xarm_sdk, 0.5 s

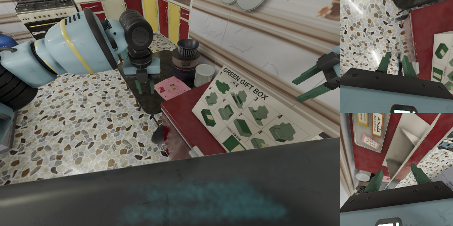R 357 -483 320, 20 22 -96, -86 51 -6, 76. L 478 26 274, 7 2 -100, -5 -100 -2, 34. Base. Head -8 52. Camera 98 -11 605, 61 -9 -79, -14 -99 0
right.set_servo_cartesian([356.8, -483.2, 320.0, -176.4, 16.9, -119.5])
right.set_gripper_position(589)
left.set_servo_cartesian([477.6, 25.8, 273.7, -178.8, -3.8, -3.2])
left.set_gripper_position(262)
base.move(0.0, 0.0, 0.0)
head.move(-8.1, 52.1)

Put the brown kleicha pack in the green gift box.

right.set_servo_cartesian([355.1, -544.6, 302.7, -180.5, 19.4, -141.1])
left.set_servo_cartesian([477.9, 25.9, 273.5, -178.8, -3.8, -3.2])
